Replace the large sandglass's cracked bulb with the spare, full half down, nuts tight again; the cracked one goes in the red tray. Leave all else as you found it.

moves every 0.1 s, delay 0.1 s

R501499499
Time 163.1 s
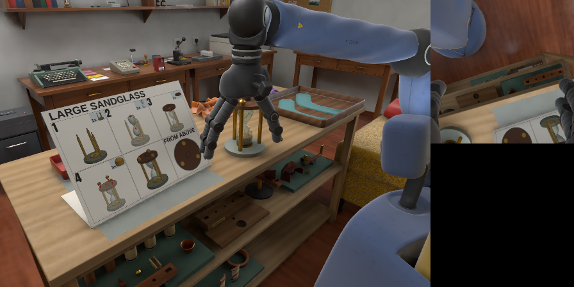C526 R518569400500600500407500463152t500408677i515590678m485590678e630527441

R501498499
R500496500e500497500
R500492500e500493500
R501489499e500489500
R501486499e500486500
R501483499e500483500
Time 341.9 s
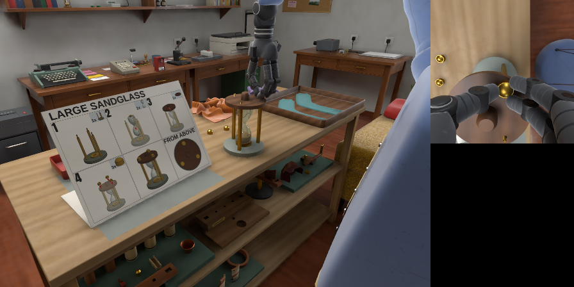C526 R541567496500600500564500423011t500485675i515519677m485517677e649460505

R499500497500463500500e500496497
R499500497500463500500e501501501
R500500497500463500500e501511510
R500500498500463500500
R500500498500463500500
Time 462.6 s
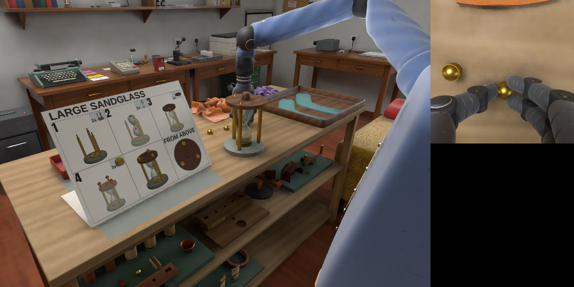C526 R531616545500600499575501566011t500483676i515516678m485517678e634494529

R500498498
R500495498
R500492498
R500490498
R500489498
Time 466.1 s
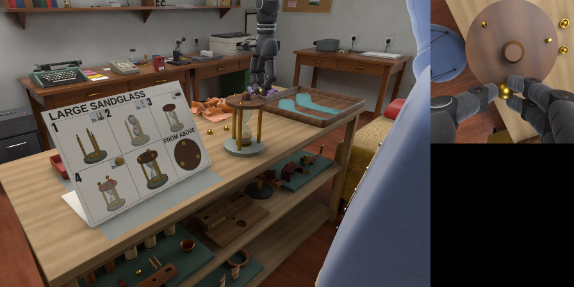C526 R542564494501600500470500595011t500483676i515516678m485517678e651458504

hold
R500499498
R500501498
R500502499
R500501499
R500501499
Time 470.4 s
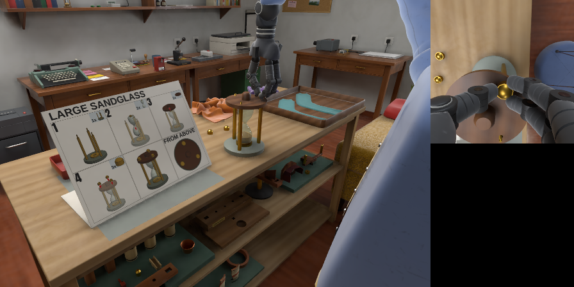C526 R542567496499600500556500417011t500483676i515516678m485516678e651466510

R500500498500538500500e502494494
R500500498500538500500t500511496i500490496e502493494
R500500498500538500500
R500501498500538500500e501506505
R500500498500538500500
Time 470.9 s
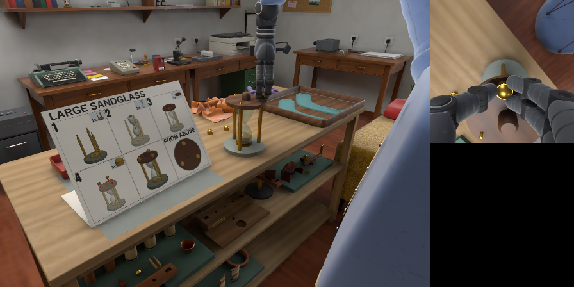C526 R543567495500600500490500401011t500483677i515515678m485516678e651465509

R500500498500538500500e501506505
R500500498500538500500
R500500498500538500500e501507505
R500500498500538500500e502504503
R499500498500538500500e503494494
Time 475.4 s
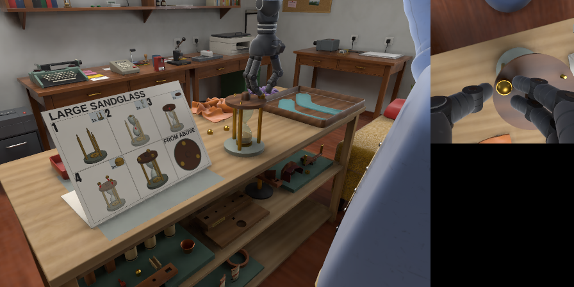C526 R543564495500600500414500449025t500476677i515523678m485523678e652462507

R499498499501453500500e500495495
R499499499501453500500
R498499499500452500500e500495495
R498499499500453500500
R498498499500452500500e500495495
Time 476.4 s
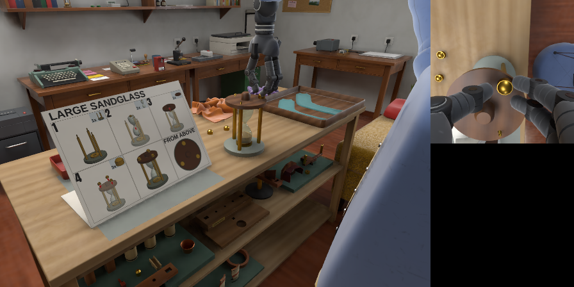C526 R542564495500600500570500428025t500476677i515523678m485523678e650455500

R500499496500450500500e501494494
R500499497500450500500
R500498497500451500500e501493493
R501498497500450501500
R501499497501450501500e502494493
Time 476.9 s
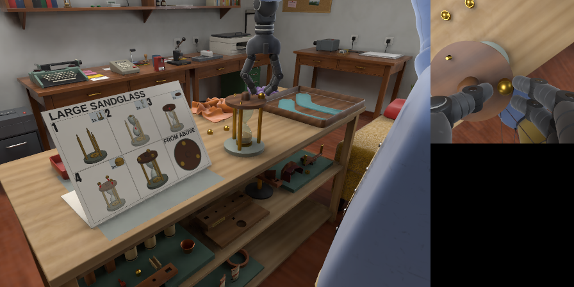C526 R541564495500600499599500512025t500476677i515523678m485523678e650451496

R501500498500450500500
R501499497500451500500
R501498497500453500500e503505505
R502498498500454500500
R502499499500453500500
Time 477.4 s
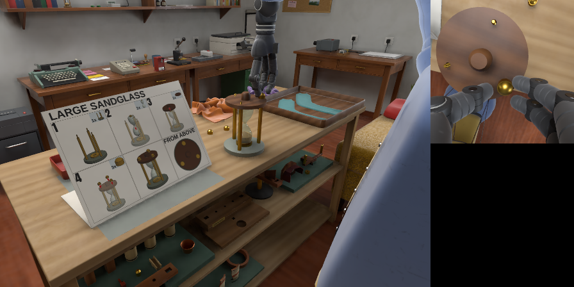C526 R542564494500600500551500586025t500476677i515523678m485523678e651449494

R501498498500452500500
R501498497500458500500e502505506
R501499498500468500500e503516518
R501502500500481500500e502519521
R500504500e500516517
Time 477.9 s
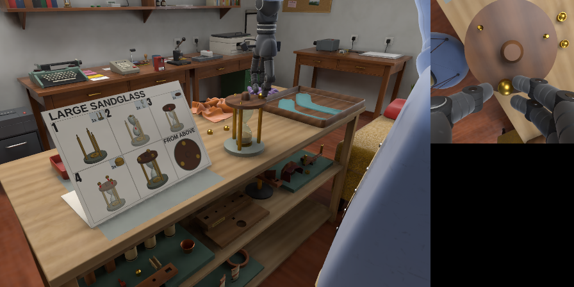C526 R542564493500600500476500597025t500476677i515523678m485523678e652451496

R499504498e499513514
R500504497e499513513
R500504498e500512512
R500503499e500512512
hold
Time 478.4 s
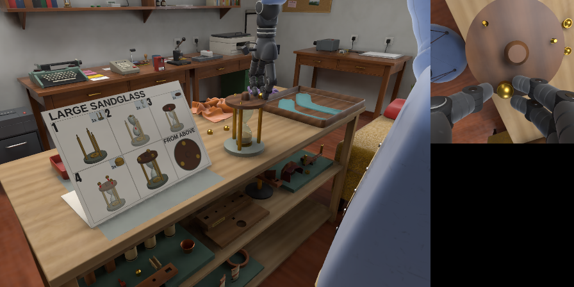C526 R542567494500600500470500595025t500476677i515523678m485523678e651458503

hold
hold
hold
Rt500503500i500498500m500498500
Rt500506500i500496500m500495500
hold
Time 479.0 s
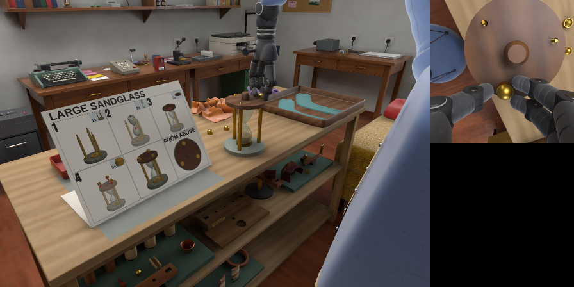C526 R542568494500600500470501595023t500477677i515522678m485522678e651459504

Rt500506500i500496500m500495500
Rt500501500i500496501m500500499
Ri500496500
Rt500506498i500498499m500495499
Rt500511496i500495497m500491498
hold
Rt500511495i500493497m500491497
hold
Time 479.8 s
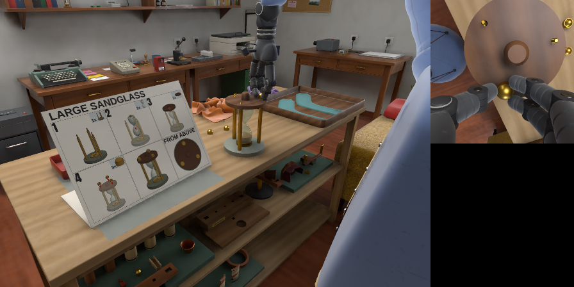C526 R542568494500600500470501595014t500483677i515518677m485519678e651459504

hold
R500499499500507500500
R499498499500516500500
R499498499500526500500t500511496m500491497
R499498498501534500500
R499498498501537500500t500512495i500493497m500491497e500505505
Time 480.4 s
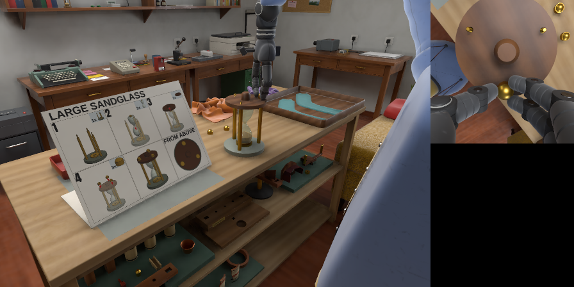C526 R542568494500600499498501600013t500483676i515518677m485518678e651461506

R499498499500538500500t500514495i500491497m500490497
R499498499500537500500t500514494m500489496e500505505
R499498499500537500500
R499498499500537500500
R500498499500537500500e500505504
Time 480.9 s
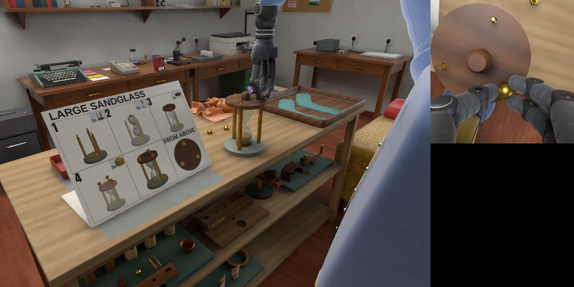C526 R542568494500600499563501578012t500484676i515518677m485518678e650463508

R500498499501538500500
R500498498501537500500
R500498499500537500500e500506504
R500498499500537500500
R500498499500538500500
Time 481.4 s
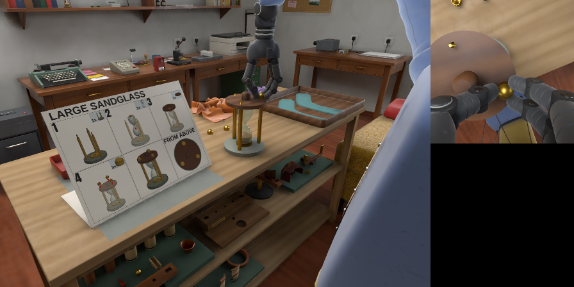C526 R541568495500600500598500519012t500484676i515518677m485517678e649465510

R500498499500537500500e500505505
R500498499500537500500e501495496
R500498498500537500500e502490492
R501498498500537500500
R500498499500537500500e501504502
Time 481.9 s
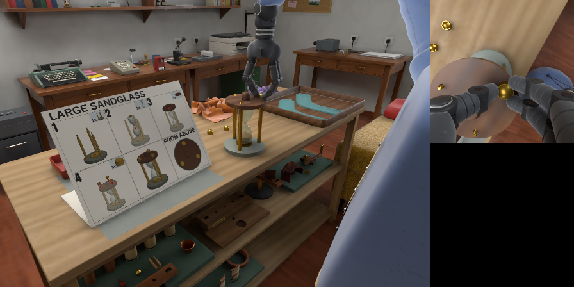C526 R542568495500600500588500452011t500484676i515518677m485517678e650464509

R500498500500537500500t500513495i500490496
R500498499500538500500e501505504
R500498499500537500500
R500498499500537500500
R500498499500537500500e502504503
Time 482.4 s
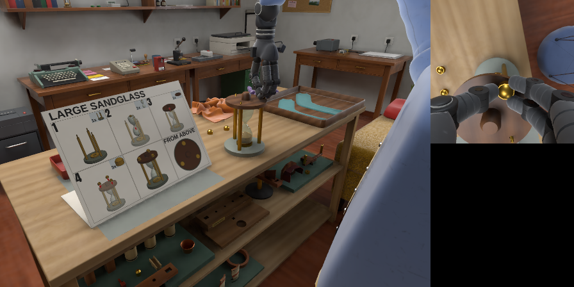C526 R542568495500600500537500407011t500484676i515518677m485517678e650466510

R500498498500537500500e503492492
R500498498500537500500e503491492
R500498498500538500500
R500499499500538500500
R500499499500537500500e502506505
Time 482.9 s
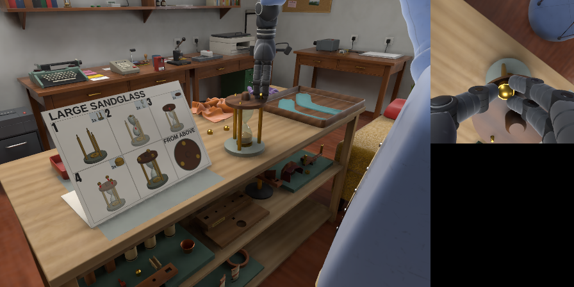C526 R543568495500600500468500405011t500484676i515518677m485517678e651464509

R499498498500537500500
R499498498500537500500
R499499498500537500500e502506504
R500499498500537500500
R499499497500537500500e501497497
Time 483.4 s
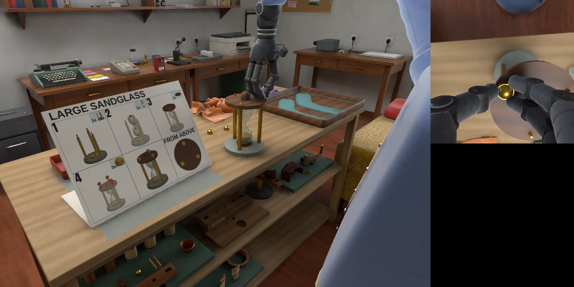C526 R543567495500600500415500447011t500484676i515518677m485517677e651467511

R499499498500538500500e502490492
R499498497501538500500
R499498498500537500500e502503503
R499498498500537500500
R498498498500537501500e502506505
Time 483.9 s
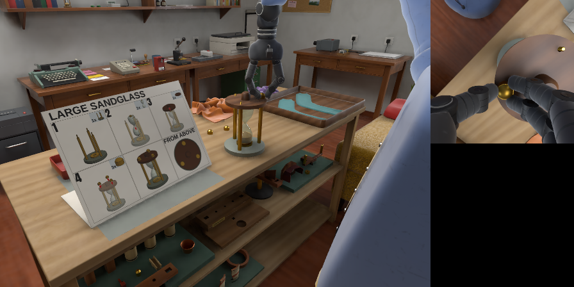C526 R543568494501600500401501514011t500483676i515517677m485517677e651464509

R498498498500537501500
R499498498500536500500
R499498498500530500500e499504503
R498498498500522500500
R498498498500511500500
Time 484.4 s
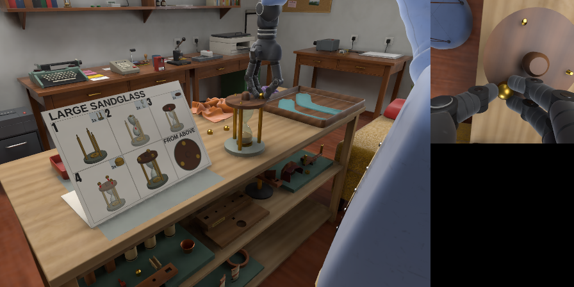C526 R543568494500600500428501569011t500483676i515517677m485517677e651467511

hold
hold
R499498499501500501500t500510496i500493497m500494498
Rt500503498i500498499m500498499
Rt500499500i500501500m500501500
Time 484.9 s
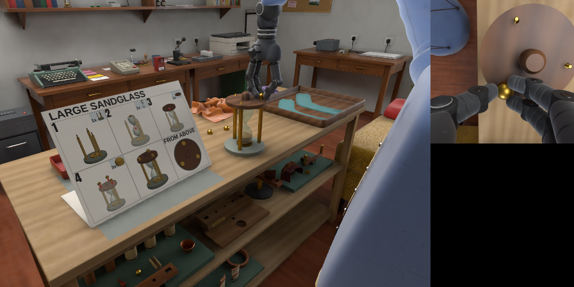C526 R543568494500600500433500574012t500483677i515517677m485517677e651467511

R498498498500499500500t500498500i500502500m500502500
Rt500498500i500504500m500504500
Rt500497500i500505500m500504500
Ri500502500m500504500
R500498499m500503500
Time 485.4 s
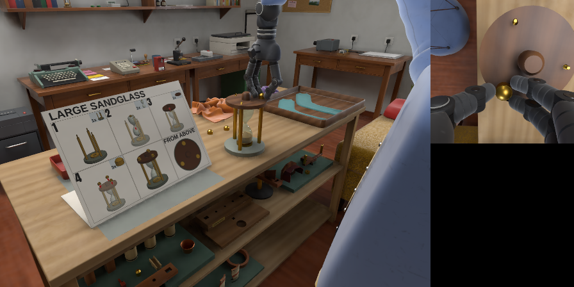C526 R543568494500600500432500574020t500479677i515521677m485521678e650467511

Rt500498500m500501500
Rt500498500i500501501
R500498498
R500495498
R500491498500498500500i500501500
R500491499500489500500
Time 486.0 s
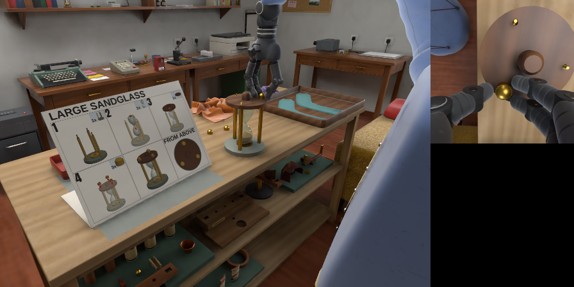C526 R543567494500600500432500574024t500476677i515522678m485523678e651466511

R500493499500478500500e502496496
R501496499500466500500
R501497500500457500500e503496496
R501498501500453500500
R500498500501453500500e501496496
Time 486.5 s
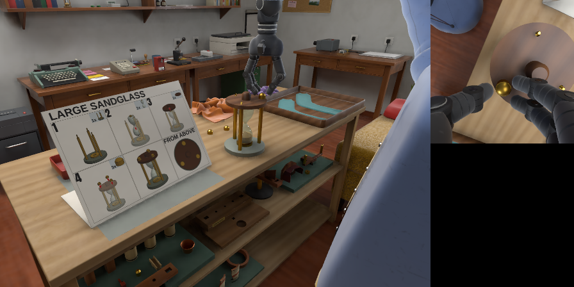C526 R543564494500600500406500534025t500476677i515523678m485523678e652464509

R499499500501453500500
R500499500500453500500e501496497
R500499500500453500500
R499499499500452500500e501496496
R499499499500452500500
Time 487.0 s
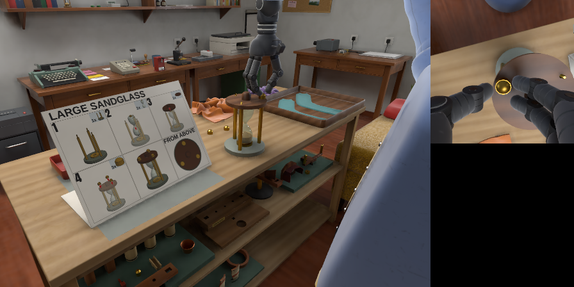C526 R543564495500600500414500449025t500476677i515523678m485523678e652461506

R498498500500453500500e500495495
R498498500501453500500
R498499499501452500500e500495495
R499499499500452500500
R499498498500452500500e501495495
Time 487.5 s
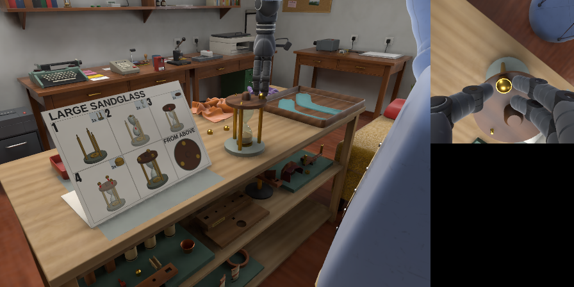C526 R542564495500600500486500401025t500476677i515523678m485523678e651458503

R499499498500451500500
R499499498500451500500e500494494
R498499498500451501500
R498498497500450501500e500493494
R500499497500450500500
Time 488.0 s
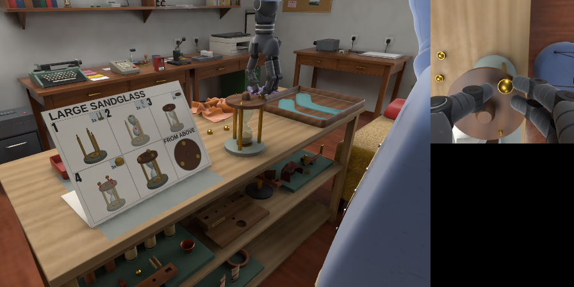C526 R542564495500600500569500428025t500476677i515523678m485523678e651455500

R500498497501451500500e500493493
R500499497500450500500
R500498497500450500500e501494493
R500499497500450501500
R500499497500451501500e502494492
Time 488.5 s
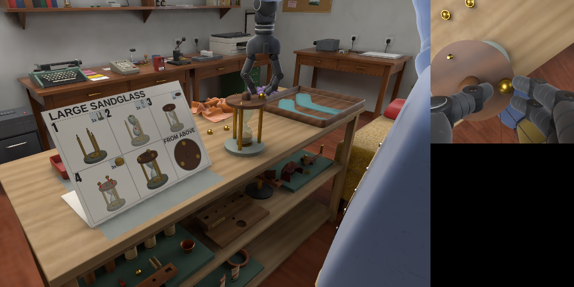C526 R541564495500600500599500513025t500476677i515523678m485523678e650450495

R501499497500450500500
R501498497501451500500e501498498
R501498497500453500500e503507509
R502499498500454500500
R502499499500453500500
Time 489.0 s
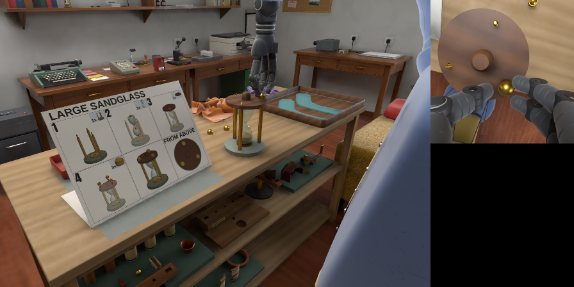C526 R542564494500600500551500586025t500476677i515523678m485523678e651449493

R502498498500452500500
R502498497500459500500e502503503
R501499498500468500500e502514515
R500501499500481500500e501519520
R500504500e500516518
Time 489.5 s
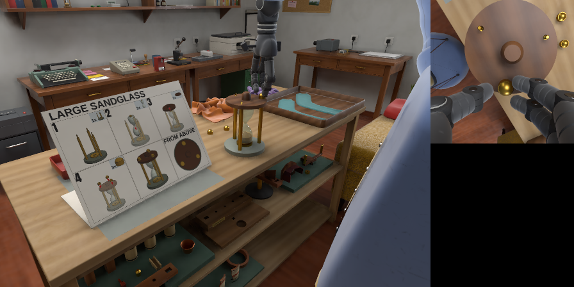C526 R542564493500600500476500597025t500476677i515523678m485523678e652450495

R500505498e499513515
R500505498e499513514
R500504499e499513513
R500502499e500512512
R500501499
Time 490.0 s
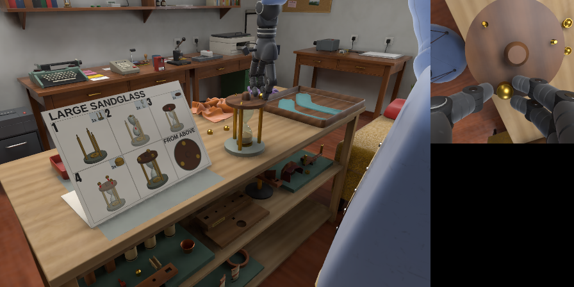C526 R542567494500600500470500595025t500476677i515523678m485523678e651457502

hold
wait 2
R500498498
hold
R500499497
hold
